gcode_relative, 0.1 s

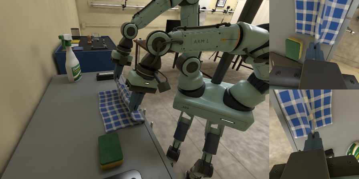R 193 -478 97, 20 -19 -96, 70 -66 28, 4. L 361 -291 97, 21 -19 -96, -70 66 -28, 4. Camera 673 -137 382, -76 -37 -53, -46 89 4

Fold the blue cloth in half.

T1 G91 G1 X7.2 Y-6.2 Z-10.6 A-0.9 B-1.0 C0.2 S3.9
T2 G91 G1 X7.2 Y-5.9 Z-10.6 A-1.2 B-0.6 C0.4 S3.5
